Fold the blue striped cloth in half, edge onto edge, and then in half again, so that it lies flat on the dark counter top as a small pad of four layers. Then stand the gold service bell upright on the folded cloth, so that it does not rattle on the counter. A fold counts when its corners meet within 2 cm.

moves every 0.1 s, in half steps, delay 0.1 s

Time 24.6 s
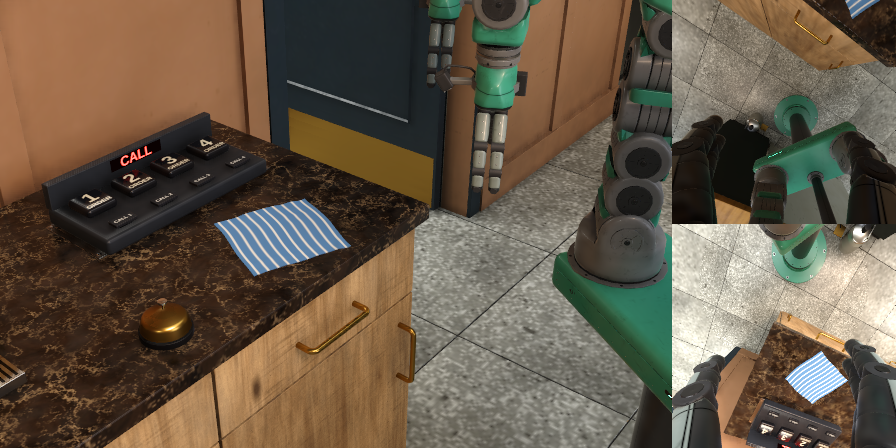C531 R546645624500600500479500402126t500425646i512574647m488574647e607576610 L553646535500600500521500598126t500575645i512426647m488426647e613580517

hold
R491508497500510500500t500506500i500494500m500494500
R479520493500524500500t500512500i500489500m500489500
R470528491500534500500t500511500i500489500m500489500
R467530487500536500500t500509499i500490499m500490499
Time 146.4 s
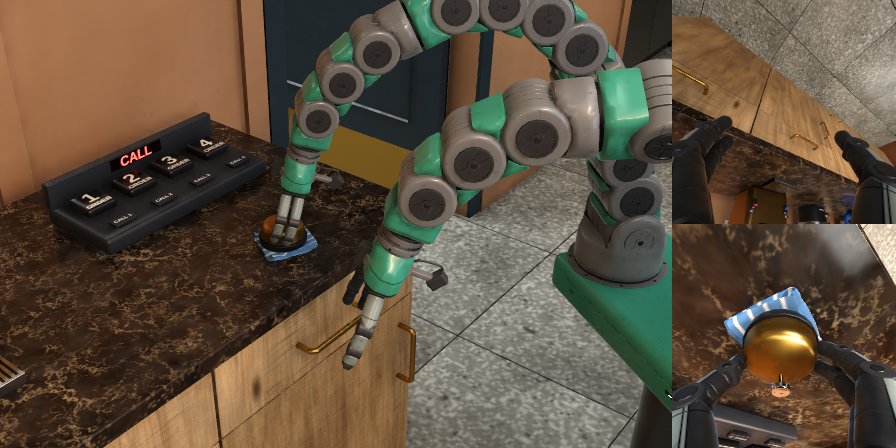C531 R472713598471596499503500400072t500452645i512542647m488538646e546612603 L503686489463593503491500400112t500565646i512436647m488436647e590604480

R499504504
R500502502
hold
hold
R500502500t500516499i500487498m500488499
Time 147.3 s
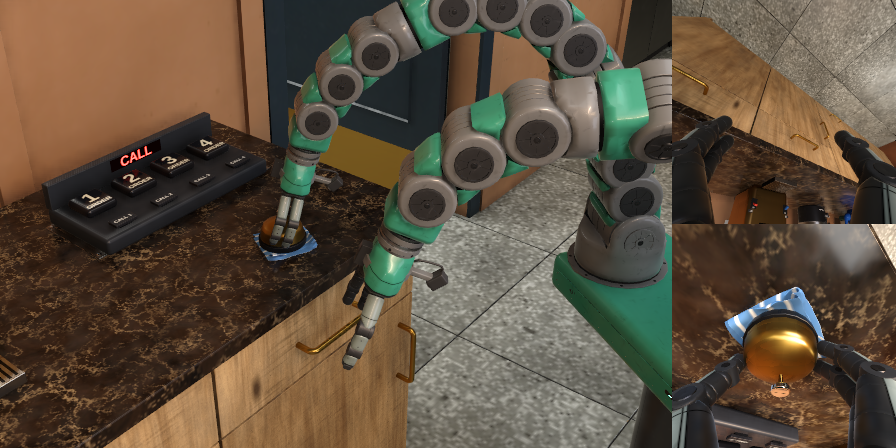C531 R472714599471596499503500400074t500450645i512543647m488540646e545613604 L503686489463593503491500400112t500565646i512436647m488436647e590604480

Rt500498500i500502500m500502500
Rt500496500i500505500m500505500
Rt500490500i500511500m500514500
Rt500489500i500514500m500518500
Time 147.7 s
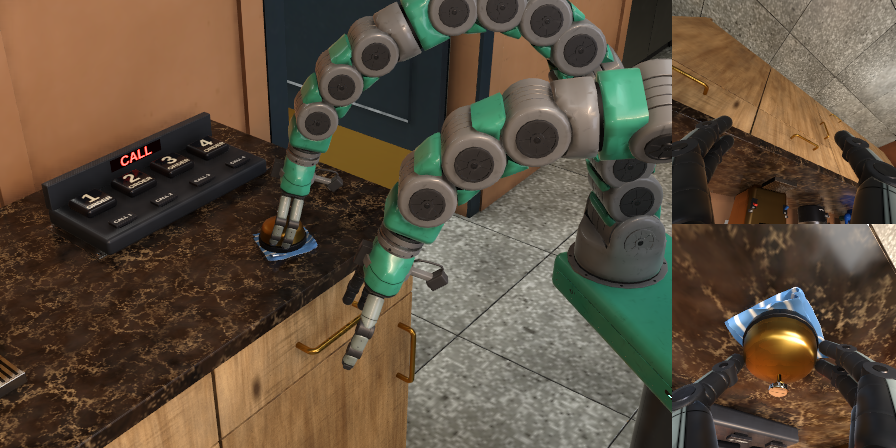C531 R472714599471596499503500400082t500446645i512547647m488543647e545613604 L503686489463593503491500400112t500565646i512436647m488436647e590604480

Rt500493500i500511500
Rt500498500
hold
Rt500501500
hold
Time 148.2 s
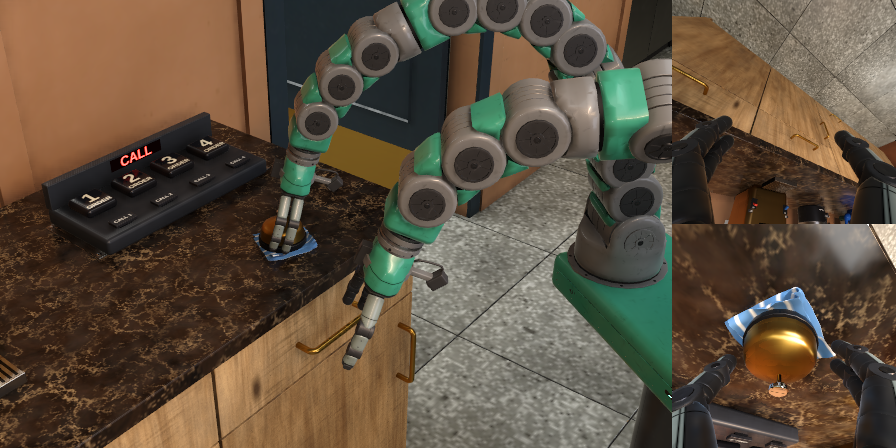C531 R472714599471596499503500400104t500439646i512559647m488560647e545613604 L503686489463593503491500400112t500565646i512436647m488436647e590604480

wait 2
R502486500
R506472501
R510456500
R512442502500500498500
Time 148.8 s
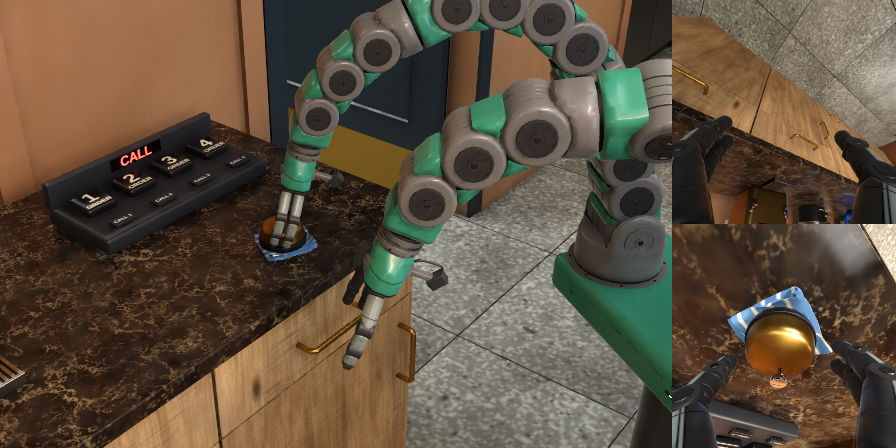C531 R472711599470595499503500400103t500439646i512559647m488560647e546611604 L503686489463593503491500400112t500565646i512436647m488436647e590604480

R507428507501500494500
R498420514500500488500
R487418522501502484500
R482424527501502480500
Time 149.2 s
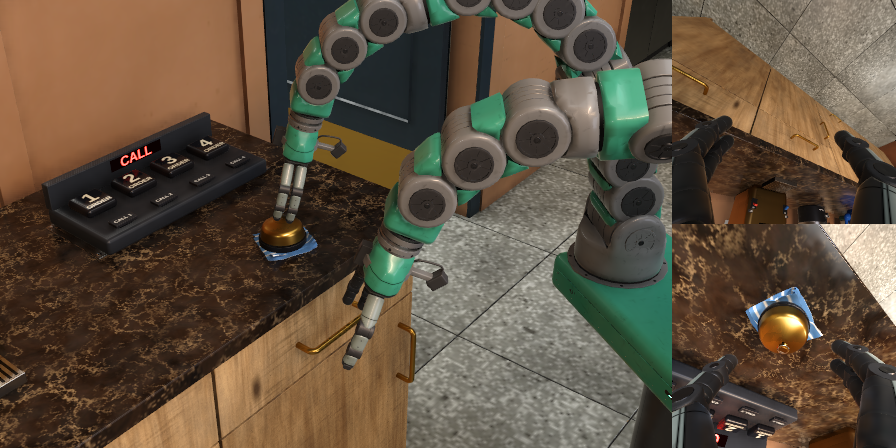C531 R474696600474597499504500400103t500439646i512560647m488560647e550604605 L503686489463593503491500400112t500565646i512436647m488436647e590604480

R480432528501502480500
R480438526501500480500
R481448521501500482500
R490468512
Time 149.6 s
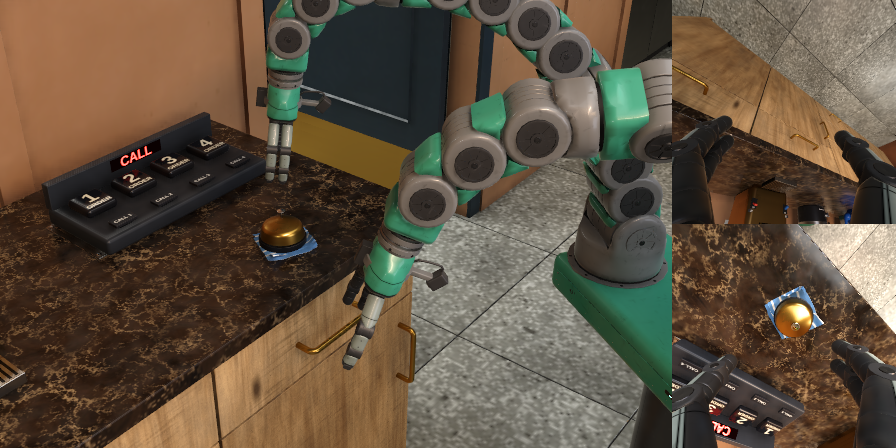C531 R471681606488599499503499400103t500439646i512560647m488560647e542604607 L503686489462593503491500400112t500565646i512436647m488436647e590604480

hold
hold
hold
R482516515500494500500t500497500i500503500m500503500 L493504544500504500500t500499500
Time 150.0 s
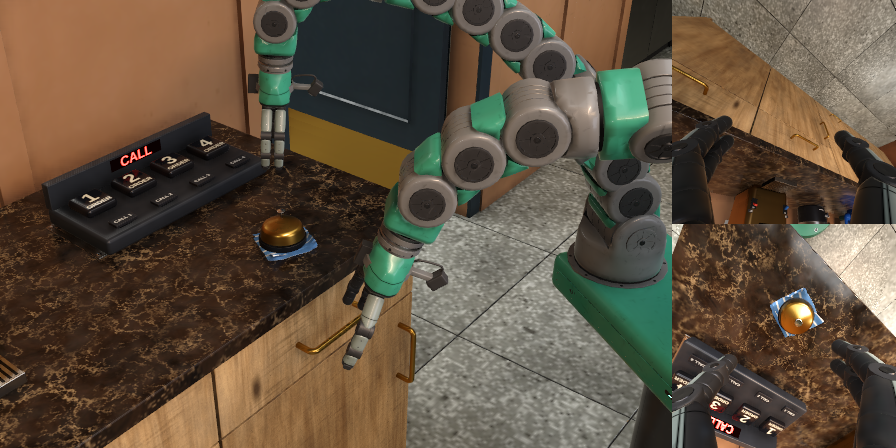C531 R470677608493600499502499400103t500439646i512560647m488560647e538605606 L503686489463593503491500400112t500565646i512436647m488436647e590604480

R466530528500488502500t500492500i500509500m500509500 L486506587500508500500t500495501i500503501m500503501
R459538535501486504500t500491501i500511500m500510501 L485508604500510500500t500498500i500502500m500502500
R459536533499484506500i500509500m500509500 L484506602500510500500t500496501i500503501m500503501
R459536533499484506500t500495500 L484506602502510502500t500493501i500505501m500506501
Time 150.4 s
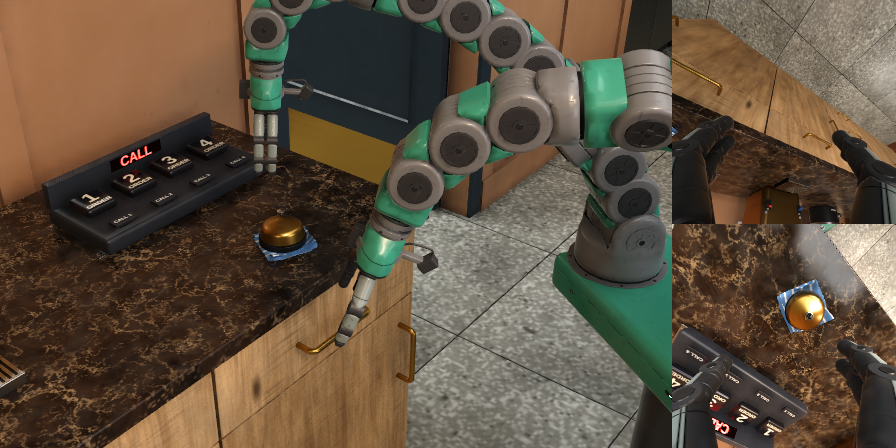C531 R464682612492600499510500400119t500432646i512568647m488568647e532610609 L501687503463593505486500401107t500562646i512438647m488438647e587604490

R461534533499484506500i500501500 L485506604502510502500t500490501i500507501m500508501
R460538531501484506500 L487506604500512500500t500503499i500498499m500498499
R463540532501486506500 L486506602500512500500i500496499
R468544528499486506500 L484508602500510502500
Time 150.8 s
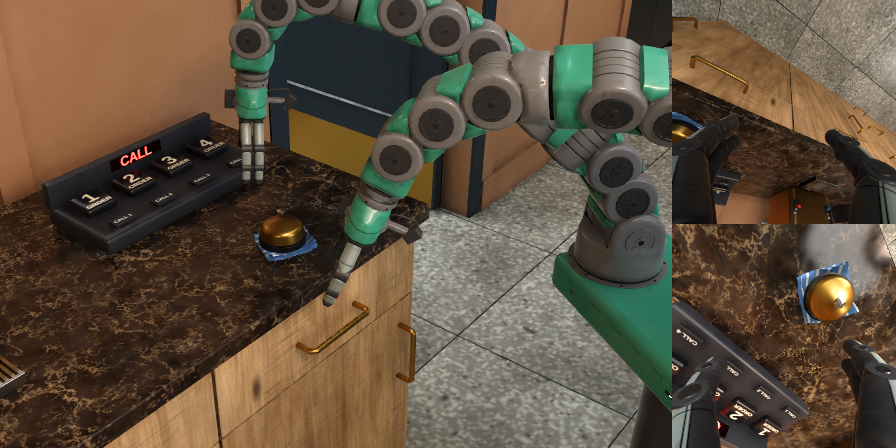C531 R455689619489599497522499402126t500427646i512572647m488572647e525618613 L498689526463593508478500402096t500556647i512443648m488443648e582605504

R475550522499488506500 L483506604502510502500
R486558510 L483504604502510502500
R492560503500498502500 L484506602500510502500t500501500
R502562498 L484508602500510502500
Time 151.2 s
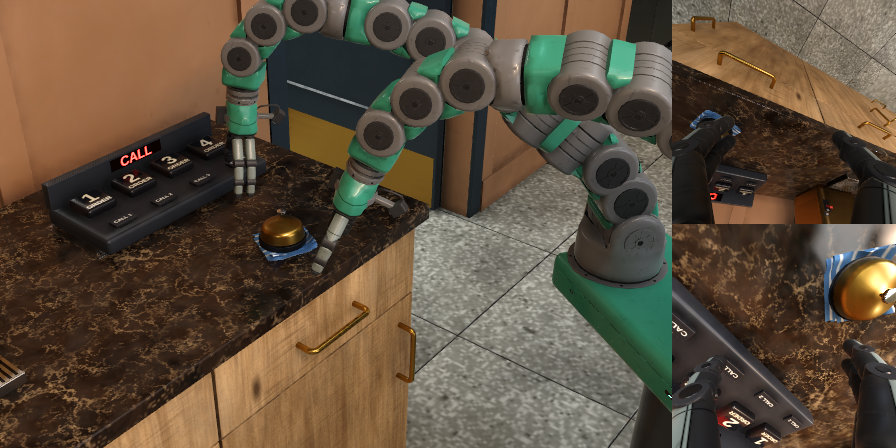C531 R450700624486599496529500404126t500427646i512572647m488572647e521625617 L495690548464593511471500404107t500562646i512438647m488438647e577608520

R505558495 L484506602500510502500
R504534497 L485508604500510502500
R502512500 L482508602502510502500
R500500500 L480510601502512502500
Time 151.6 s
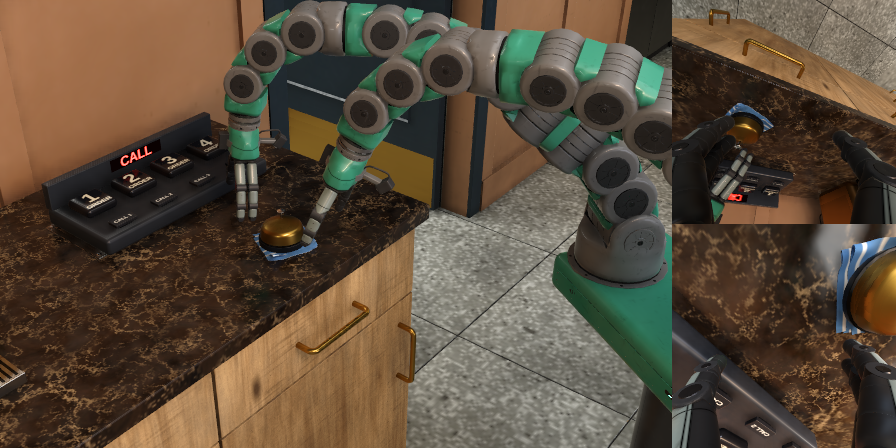C531 R450712623486599496530500404126t500427646i512572647m488572647e521628618 L491691571465593513464500407108t500563646i512438647m488438646e573614536

L473516596501512504500
L463530581500510502500
L449540563502506502500
L450538541503504504500
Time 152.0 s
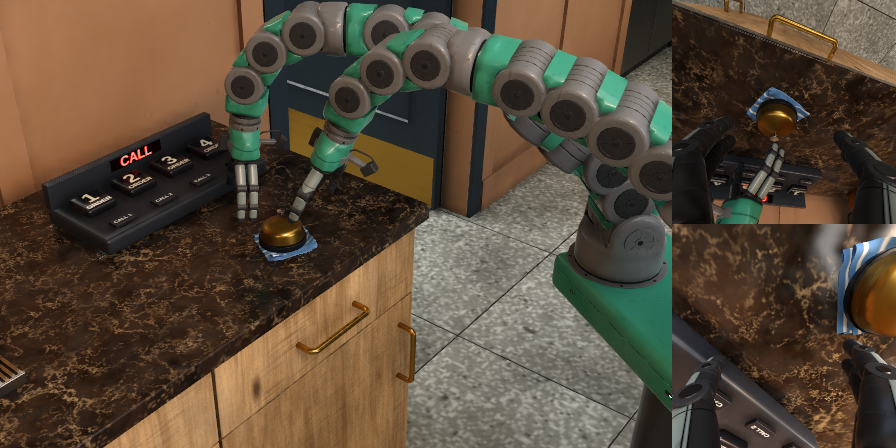C531 R450712623486599496530500404126t500427646i512572647m488572647e521628618 L485695591466593516457500410108t500563646i512438647m488438646e566624552

L461532523501504504500
L477520510
hold
hold
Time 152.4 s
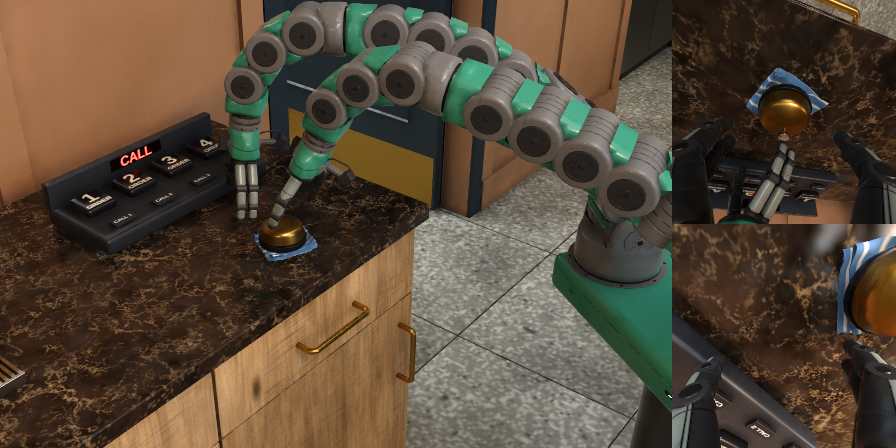C531 R450712624486599496530500404126t500427646i512572647m488572647e521628618 L477702597466592518454500411108t500563646i512438647m488438646e559636558

hold
hold
hold
L490520504t500498500m500501500e494524511
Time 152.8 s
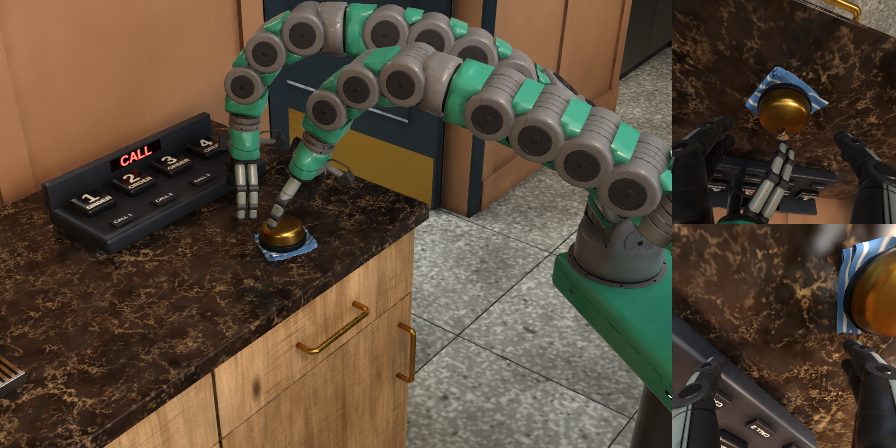C531 R450712623486599496530500404126t500427646i512572647m488572647e521628618 L477702597465592518454500411108t500563646i512438647m488438646e559636558

L481540509t500493501i500504501m500505501e484540517
L481548509t500498500i500502500m500503500
L485544507t500496501i500503501m500504501
L489536506t500490501i500508501m500508501
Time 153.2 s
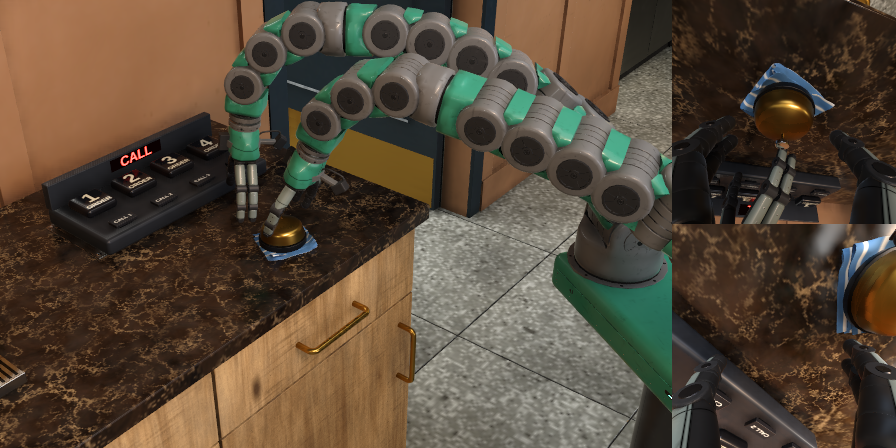C531 R450712623486599496530500404126t500427646i512572647m488572647e521628618 L474708599465592518454500411101t500559646i512440647m488441647e556642560

L490526504t500501500i500500499m500501500
L494514501t500496500i500504500m500504500
Lt500506499i500496499m500495499
Lt500504499
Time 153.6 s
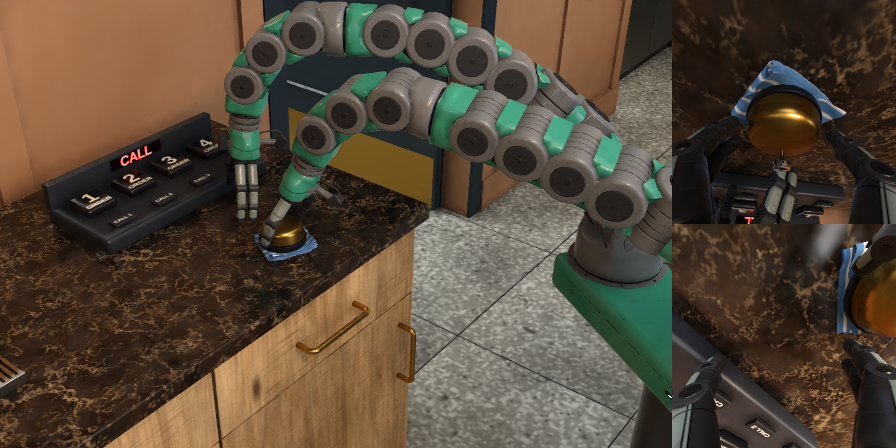C531 R450712624486599496530500404126t500427646i512572647m488572647e521628618 L472714599465592518454500411095t500556647i512444647m488445647e554646561

hold
hold
hold
Lt500493500i500504500m500505500
Lt500494500
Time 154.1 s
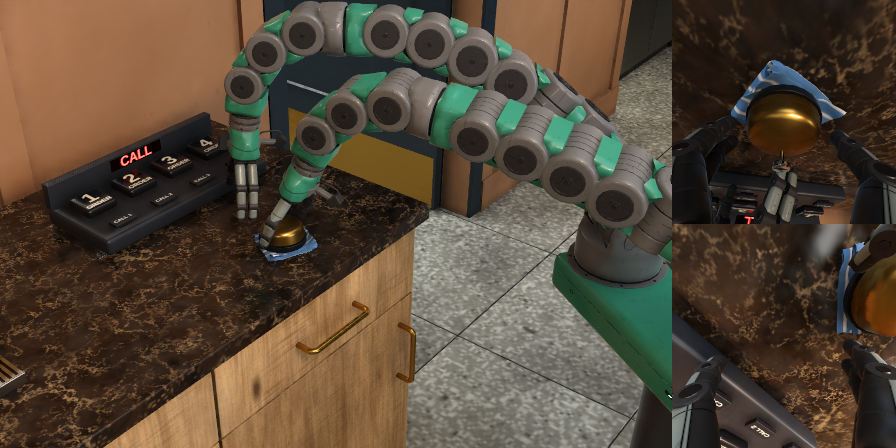C531 R450712623486599496530500404126t500427646i512572647m488572647e521628618 L472714599465592518454500411102t500560646i512441647m488441647e554646561

Li500505500m500505500
Li500505500m500505500
Li500505500m500505500
Lt500499500i500505500m500505500
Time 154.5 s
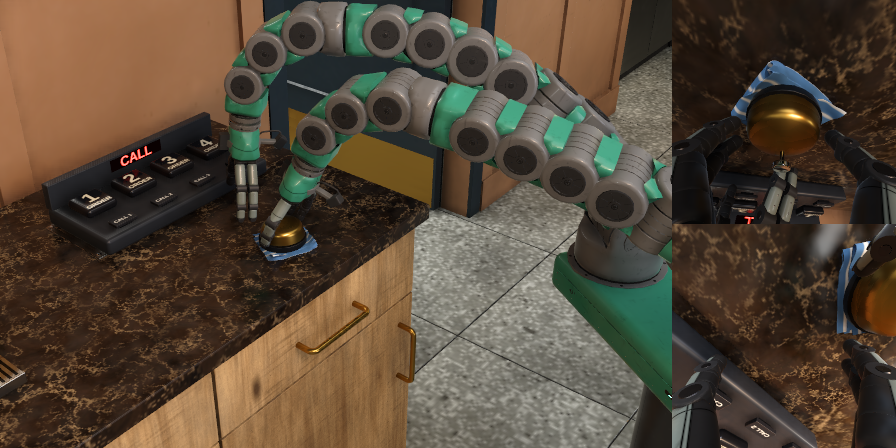C531 R450712623486599496530500404126t500427646i512572647m488572647e521628618 L472714599465592518454500411090t500554646i512446647m488447647e554646561

Lt500497500i500505500m500505500
Lt500497500i500505500m500505500
Lt500496500i500505500m500505500
Lt500496500i500505500m500505500
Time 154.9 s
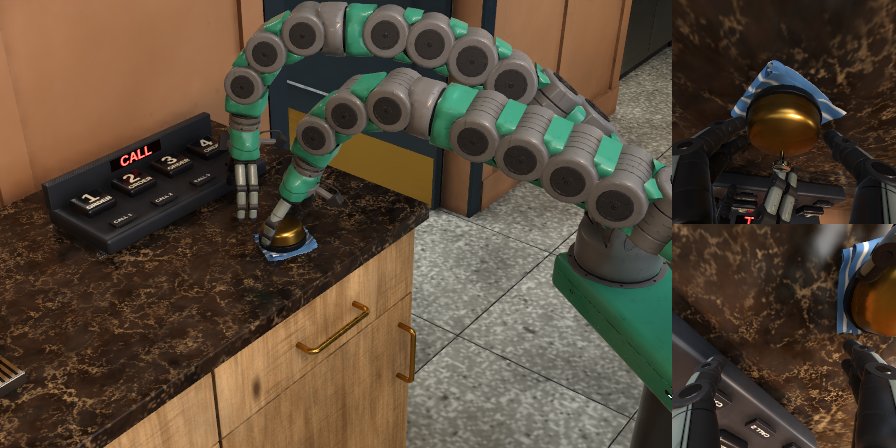C531 R450712623486599496530500404126t500427646i512572647m488572647e521628618 L472714599465592518454500411082t500552646i512452647m488453646e554646561

Lt500496500i500500499m500505500
Lt500496500i500499500m500505500
Lt500496500m500505500
Lt500498500i500504500m500503500
Lt500491500i500510500m500508500
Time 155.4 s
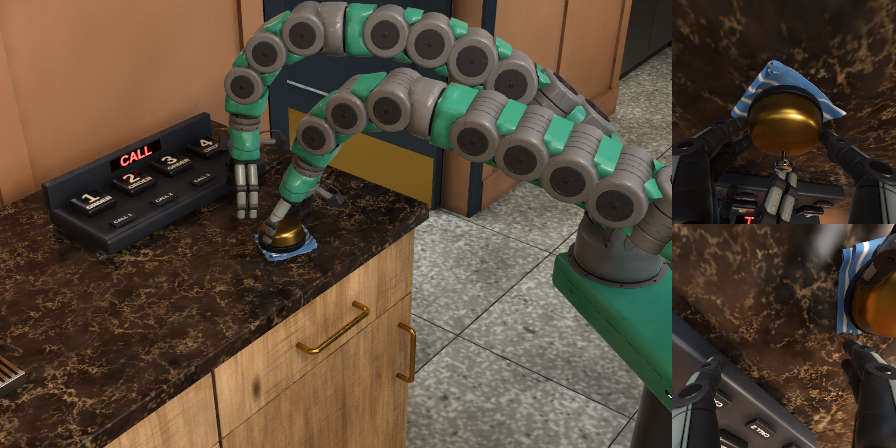C531 R450712623486599496530500404126t500427646i512572647m488572647e521628618 L472714599465592518454500411075t500547646i512453646m488458647e554646561

Lt500484499i500514499m500513499
Lt500483498i500513499m500514498
Lt500482498i500515499m500515498
hold
hold
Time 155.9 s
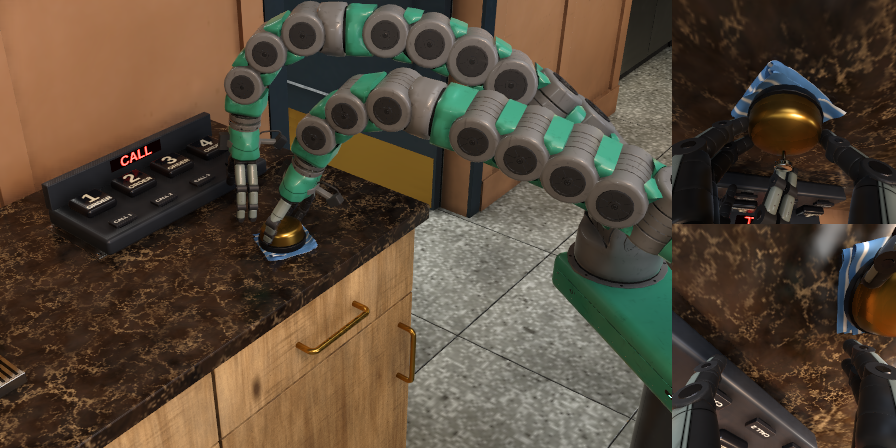C531 R450712623486599496530500404126t500427646i512572647m488572647e521628618 L472714599465592518454500411071t500546646i512456647m488460646e554646561

hold
L502502500
hold
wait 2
R502508498 L502496500
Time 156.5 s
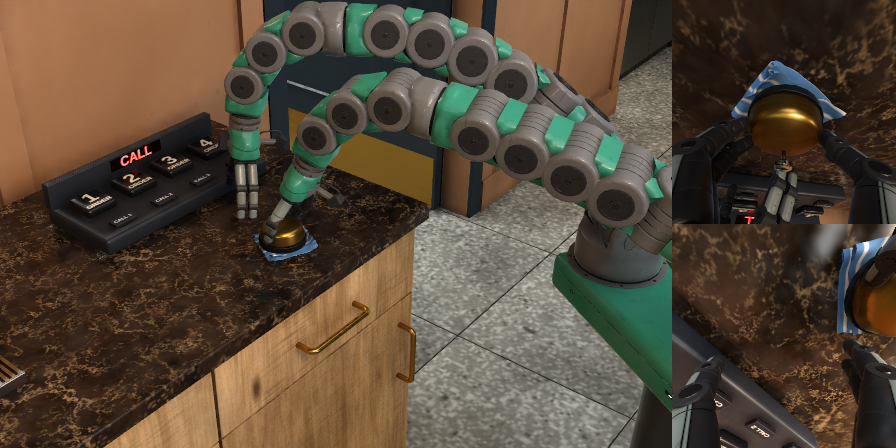C531 R450712623486599496530500404126t500427646i512572647m488572647e521628618 L472714599465592518454500411071t500546646i512456647m488460646e555646561

R502516498 L504490497
R504520497 L507490495
R504522497 L509492492
R504522497 L507496493i500515498m500508499
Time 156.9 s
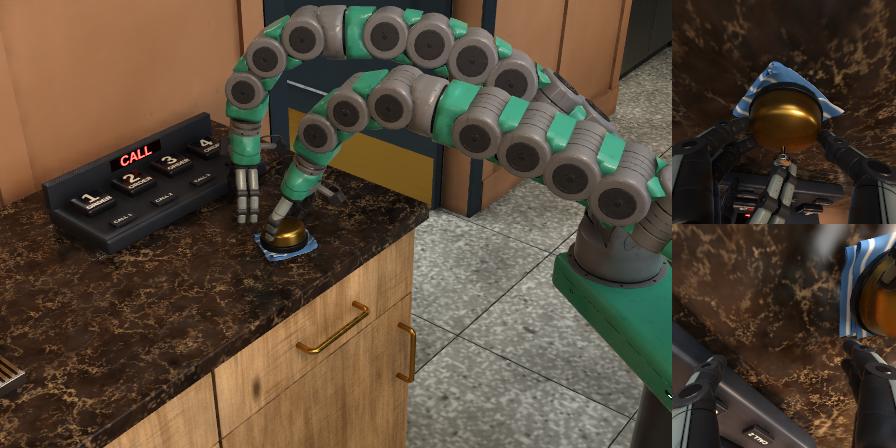C531 R451714623486599496530500404126t500427646i512572647m488572647e521629618 L473713599465592518454500411067t500545646i512457647m488464646e555644560

R504520497
R502516498 L500500500
R500512498
R500508500
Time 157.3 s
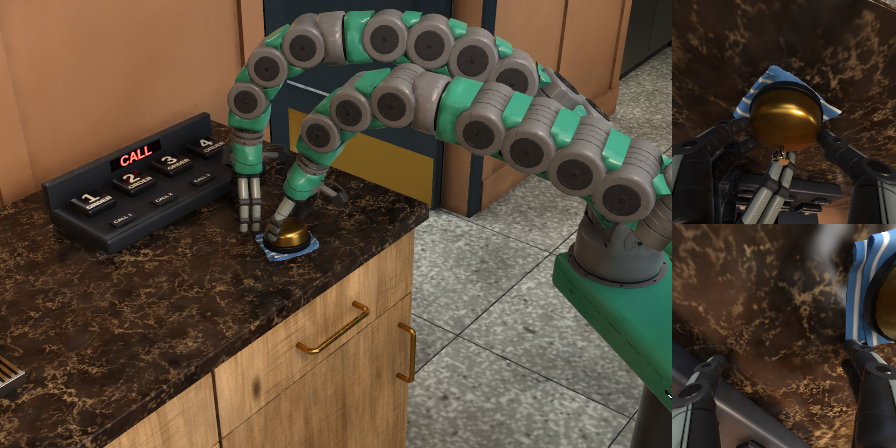C531 R451719622486599496530500404126t500427646i512572647m488572647e521630618 L474712598465592518454500411066t500544646i512457647m488465646e556642559

hold
R502500498
R503500493
R505500493
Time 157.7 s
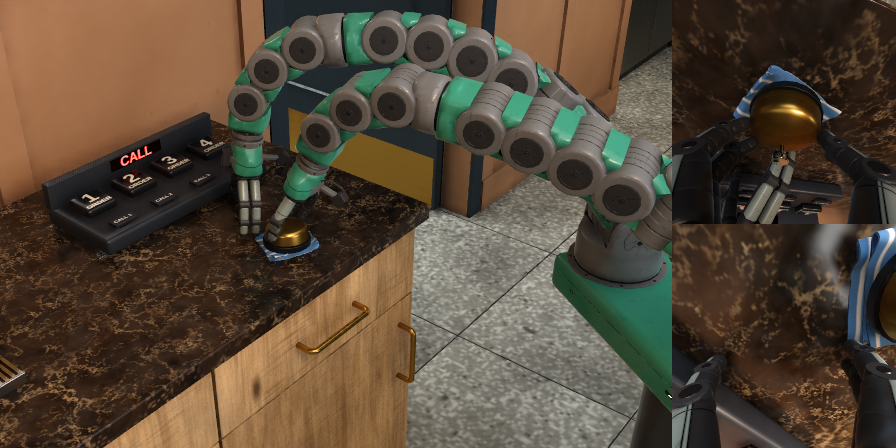C531 R451719622486599495530500404126t500427646i512572647m488572647e521630618 L474712598465592518454500411066t500544646i512457647m488465646e556642559

R503500495
R502500498
R500500498
hold
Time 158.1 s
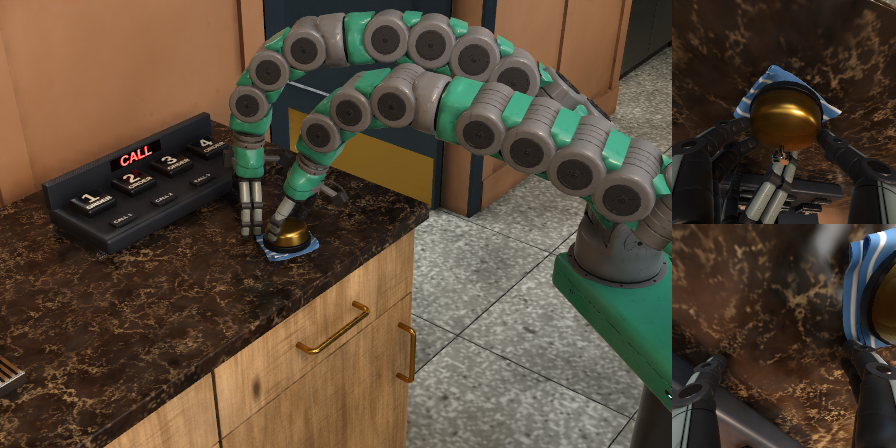C531 R452720621486599495530500404126t500427646i512572647m488572647e521630618 L474712598465592518454500411066t500544646i512457647m488465646e556642559

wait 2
L498502502
L497502505
L497502505
Ri500500499 L497504505
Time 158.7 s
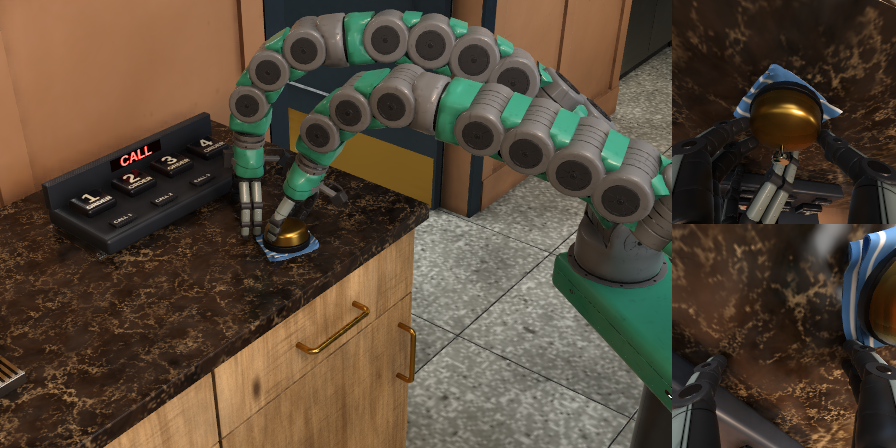C531 R452719621486599495530500404126t500427646i512572647m488572647e521630617 L474712599465592518454500411066t500544646i512457647m488465646e556643560

L499504506
L499504506
hold
hold
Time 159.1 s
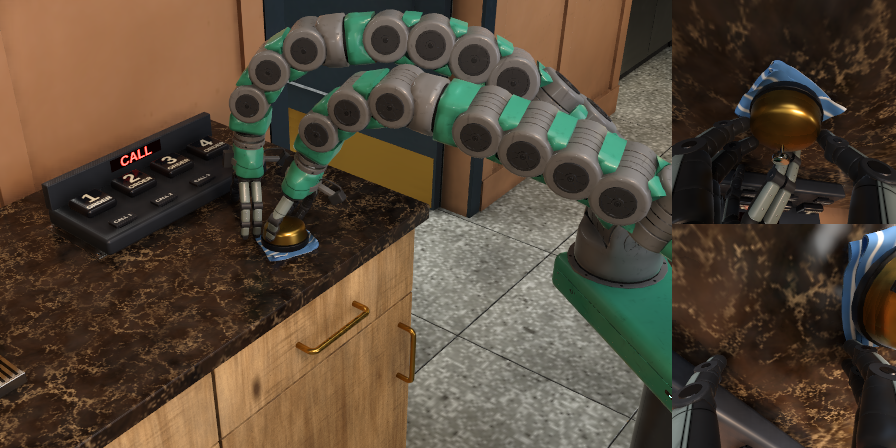C531 R452720621486599495530500404126t500427646i512572646m488572647e521630617 L473713600465592518454500411066t500544646i512457647m488465646e555644561

hold
Ri500500501 L502504500500510498500
L500504500500518498500
L500506498498522500500
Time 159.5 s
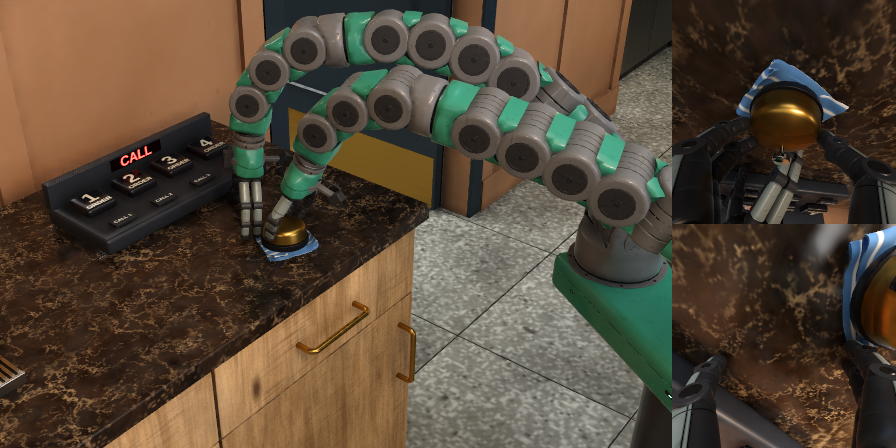C531 R452720621486599496530500404126t500427646i512572646m488572647e521630617 L473713600466592520450501413066t500544646i512457646m488465646e555645560

L500506498498524500500
L499506496498524500500
L500508498498522500500
L500508498498516500500
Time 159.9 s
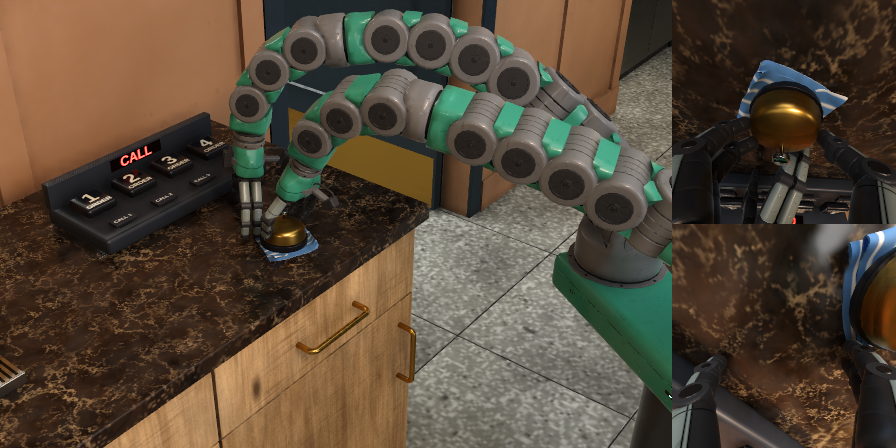C531 R452719621486599495530500404126t500427646i512572647m488572647e521630617 L473713600469592526436500423067t500544646i512457646m488464646e553646557

hold
L500506500
hold
R500500500
R500496500
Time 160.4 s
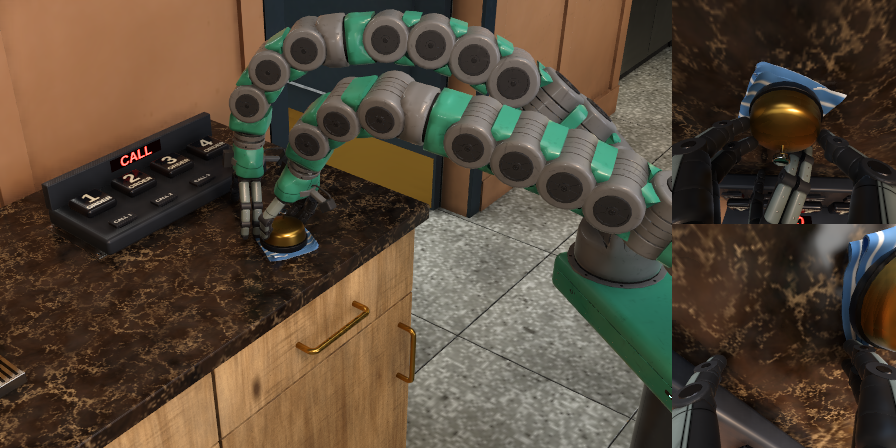C531 R452719621486599495530500404126t500427646i512572647m488572647e521630617 L473713600471592527433501426067t500544646i512457646m488464646e551646556

R500488500
R497480505
R493474507 L500506500498500500500
R491472510
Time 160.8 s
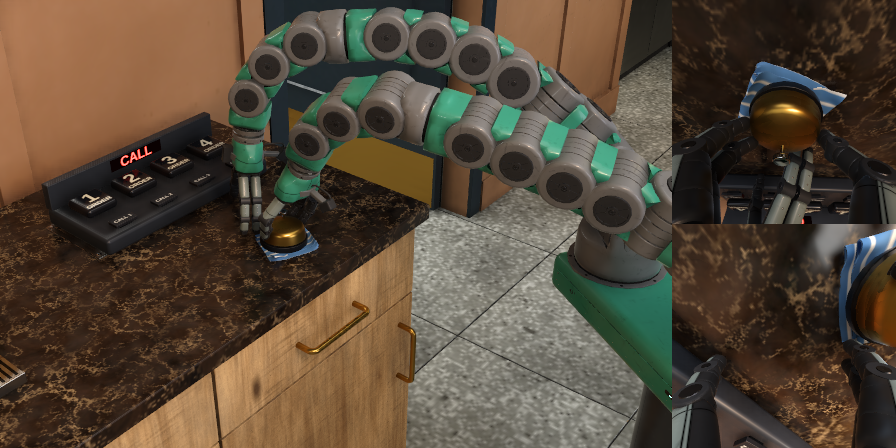C531 R451716622486599495530500404126t500427646i512572647m488572647e521629617 L473713600471592527433501426067t500544646i512457646m488464646e551646556

R493472509
R497480507
hold
hold
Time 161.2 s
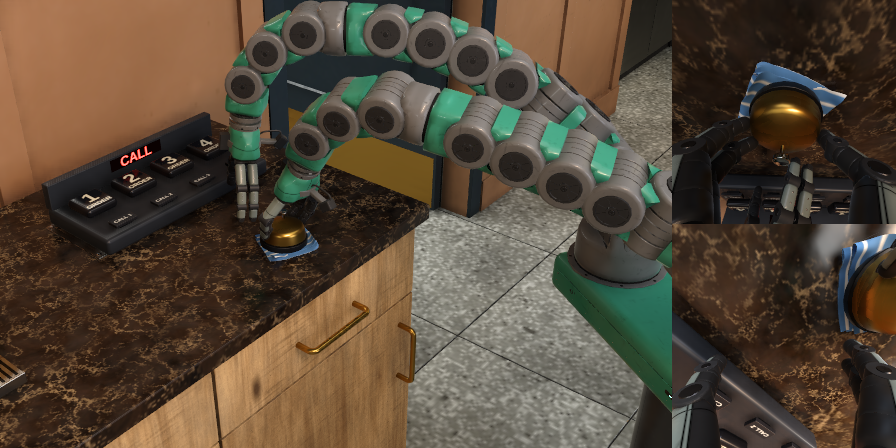C531 R450711623486599495530500404126t500427646i512572647m488572647e521628618 L473713600471592527433501426067t500544646i512457646m488464646e551646556

hold
Lt500492499i500508499m500504500
Lt500501500i500500501m500501500
Li500499500m500499500
Lt500501500i500498500m500498500
Lt500501500i500498500m500498500
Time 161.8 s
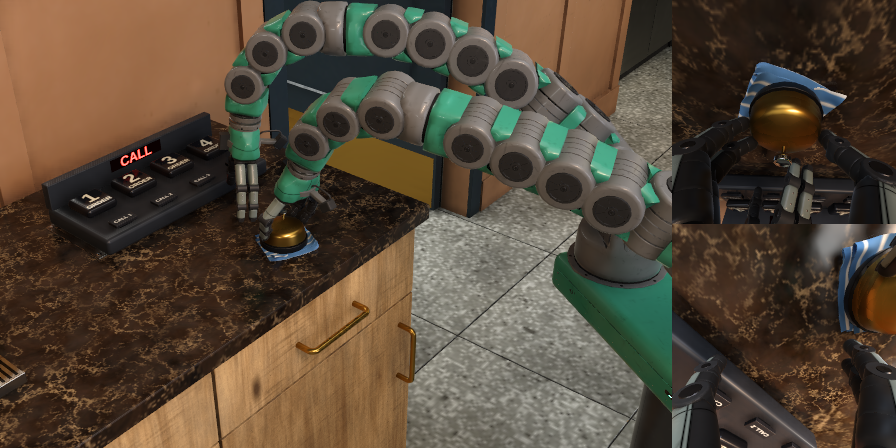C531 R450711623486599496530500404126t500427646i512572647m488572647e521628618 L473713600471592527433500426070t500547645i512456647m488463646e551647556

Lt500502500i500497500m500498500
Lt500508500i500493500m500487500
Lt500514500i500488500m500479500
Lt500513500i500489500m500479500
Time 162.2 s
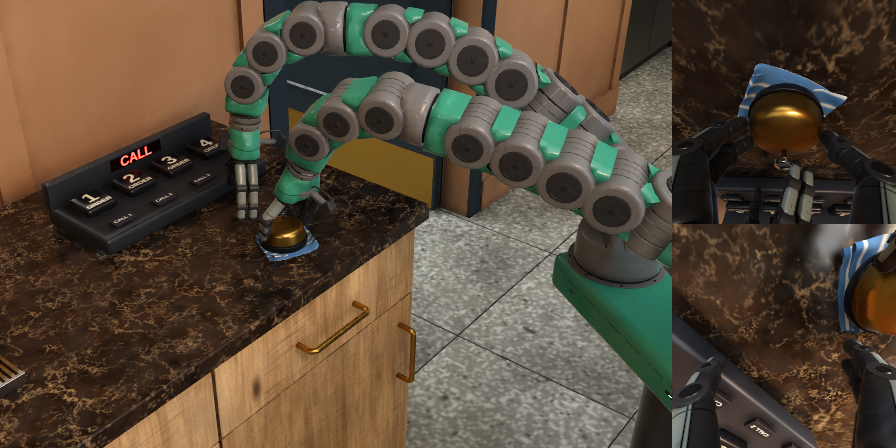C531 R450711623486599496530500404126t500427646i512572647m488572647e521628618 L473714600471592526433500426078t500550646i512452646m488457646e551647556

Lt500506500m500490500
Lm500499500
Lt500499500
hold
hold
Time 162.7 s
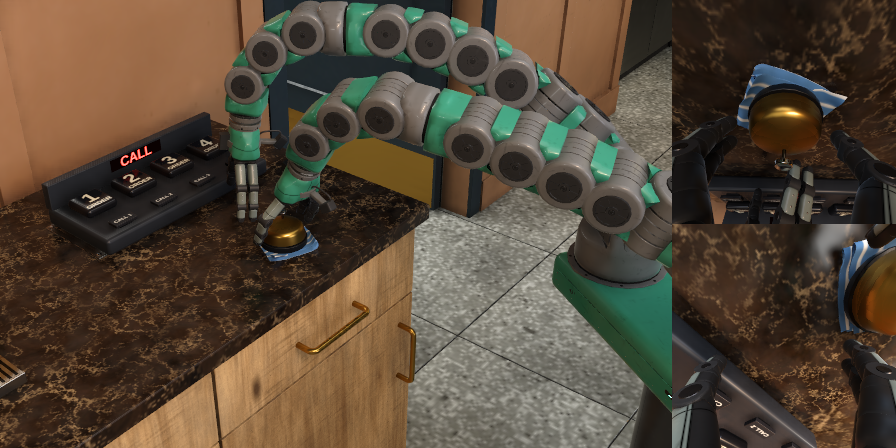C531 R450711623486599496530500404126t500427646i512572647m488572647e521628618 L473714600471592526433500426102t500560646i512441647m488440646e551647556

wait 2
R498476502 L504486497
R499452504 L507470495
R502442502 L511450492
R508446499 L516436487
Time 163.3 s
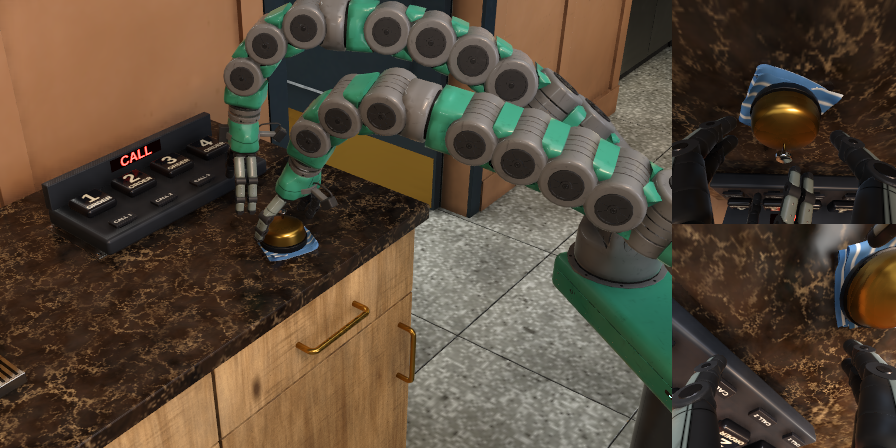C531 R450706624485599496530500404126t500427646i512572647m488572647e522626618 L474711599471592526433500426102t500560646i512441647m488441646e552644556

R510444498502500498500 L529426481500494498500
R513444496501500496500 L545426476500490498500
R523450492503500493500 L556430473500486498500
R529452489503500493500 L562434470500482498500
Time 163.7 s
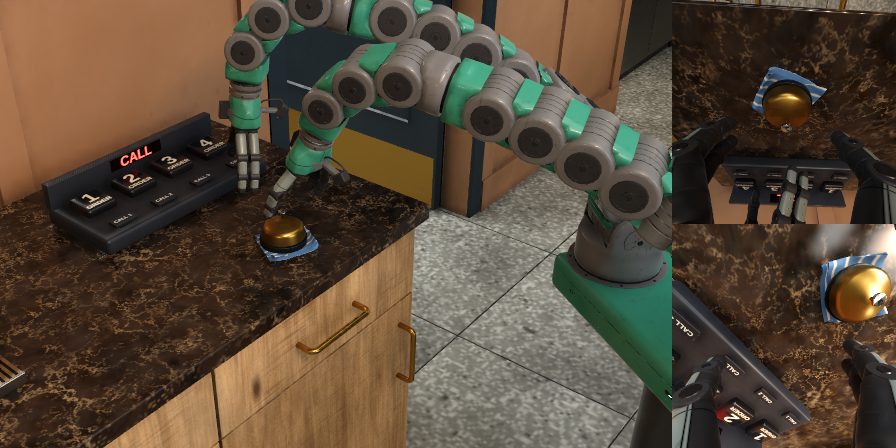C531 R452694623487599496530500404126t500427646i512572647m488572647e524621616 L480696596469592525436500423102t500560646i512441647m488441646e559631552

R530452487503500493500 L566436467500480498500
R530454487505500493500 L568438467499480496500
R532456485505500493500 L566438469499480496500
R530460487503500491500 L560440472498482498500
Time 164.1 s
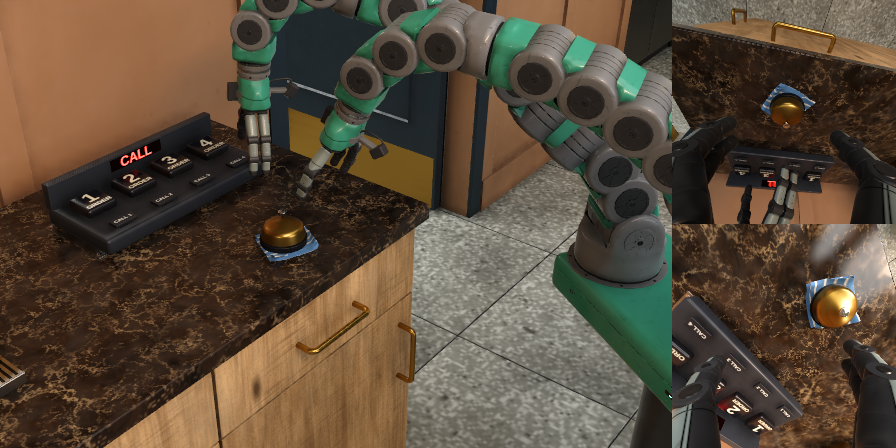C531 R459684621491600499530502405126t500427646i512572647m488572647e527615613 L494682589466592522447500415102t500560646i512441647m488441646e574613545

R517476493 L538464482
R508494497 L513488494
L500502500499498496500
hold
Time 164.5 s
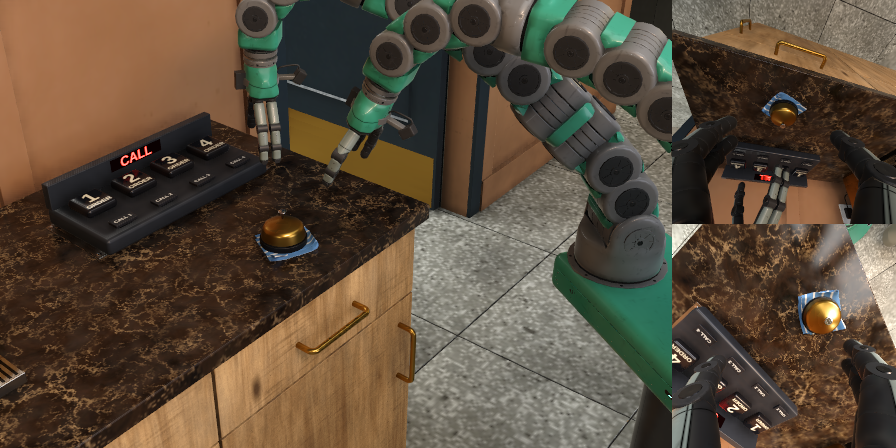C531 R463678619495600500530502405126t500427646i512572647m488572647e529612611 L502673585464592518454500411102t500560646i512441647m488441646e583605542

hold
hold
hold
hold
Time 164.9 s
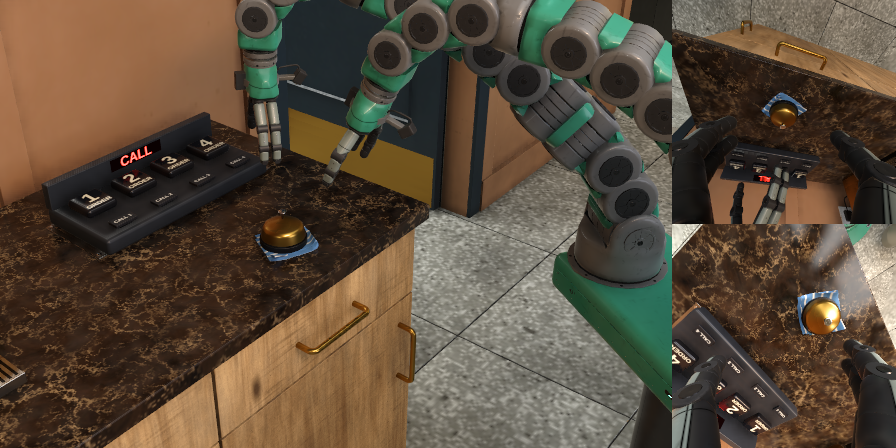C531 R463678619495600500530502405126t500427646i512572647m488572647e529612611 L502674585465592518455500411102t500560646i512441647m488441646e582605543

hold
hold
hold
hold
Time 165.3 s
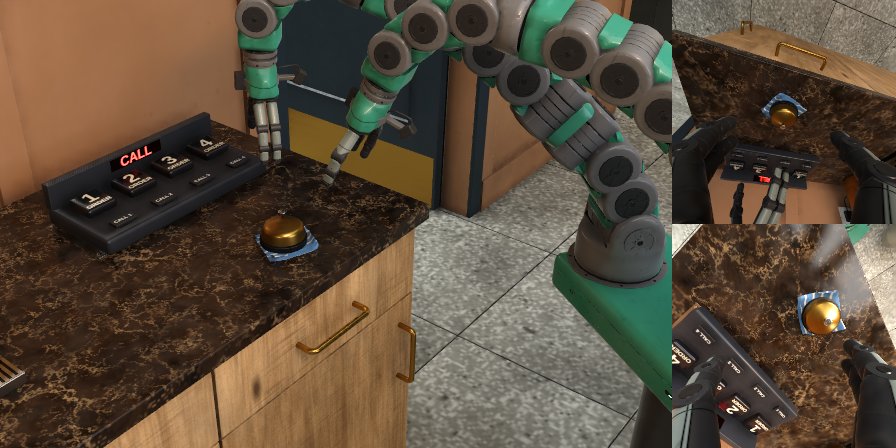C531 R463678619495600500530502405126t500427646i512572647m488572647e529612611 L502674585465592518455500411102t500560646i512441647m488441646e582605543

hold
hold
hold
hold
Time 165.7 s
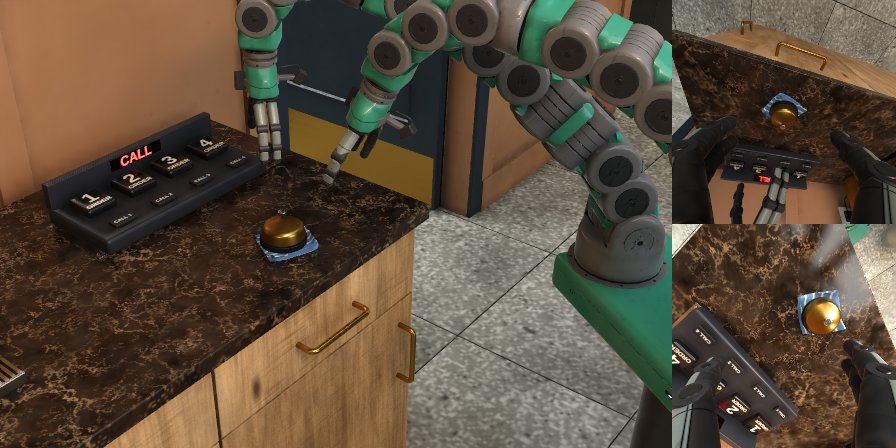C531 R463678619495600500530502405126t500427646i512572647m488572647e529612611 L502674585465592518455500411102t500560646i512441647m488441646e582605543

done
